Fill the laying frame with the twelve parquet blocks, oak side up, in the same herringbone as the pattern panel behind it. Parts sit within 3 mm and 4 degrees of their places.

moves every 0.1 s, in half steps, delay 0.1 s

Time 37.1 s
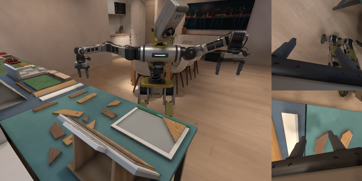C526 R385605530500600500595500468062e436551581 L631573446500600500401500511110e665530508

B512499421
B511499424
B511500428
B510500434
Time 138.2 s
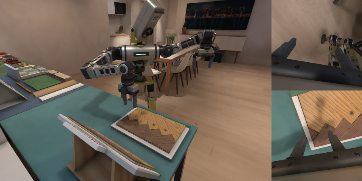C526 R489605418506600495579492440060e425567455 L610573485500600500401500486110e628532553

R572442539506500508500e563418483 Le498494501
R555454532505500505500e543434494
R538466526e537460496
R521482514e517484499
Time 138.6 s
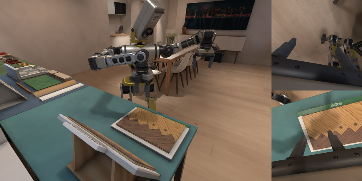C526 R505593426500600499580500440060e438551451 L610573485500600500401500486110e628532554

R509494505
R502500501
hold
hold
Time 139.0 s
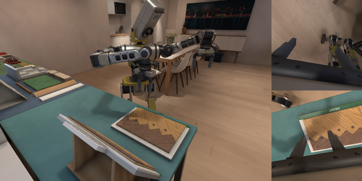C526 R508590428500600500580500440060e441549450 L610573485500600500401500486110e628531554

hold
hold
hold
hold
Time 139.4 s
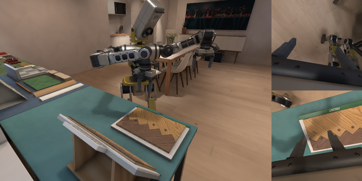C526 R508590428500600500580500440060e441549450 L610573485500600500401500486110e628531554

hold
hold
hold
hold
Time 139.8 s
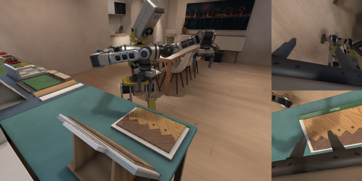C526 R508590428500600500580500440060e441549450 L610573485500600500401500486110e628531554

done
